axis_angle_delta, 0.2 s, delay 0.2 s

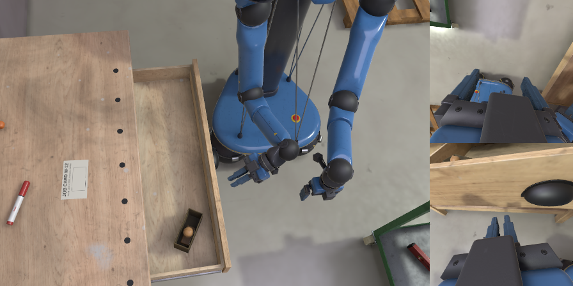R 541 -320 20, 21 -82 -53, -97 -25 0, 14. L 636 -46 56, 0 0 -100, 0 -100 0, 94. Camera 1008 -570 1399, -41 14 -90, 15 99 8

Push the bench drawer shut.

right position: 0.0 -1.3 -0.6; rotation: 0.07 0.12 0.99 0.2
left position: 0.0 0.0 0.0
